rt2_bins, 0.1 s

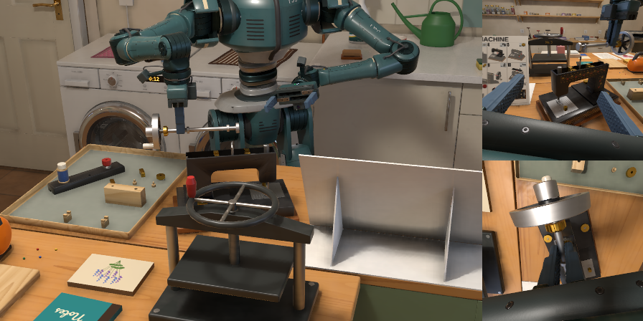R 526 -404 255, 0 0 -100, -96 26 0, 9. L 415 -73 229, 76 -64 -6, -64 -74 -21, 110. Base. Camera 2088 -742 888, -87 27 -42, 31 95 -3

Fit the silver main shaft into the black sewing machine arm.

0 130 138 128 128 128 131 254 128 128 128 128 128 128 1 128 128 128
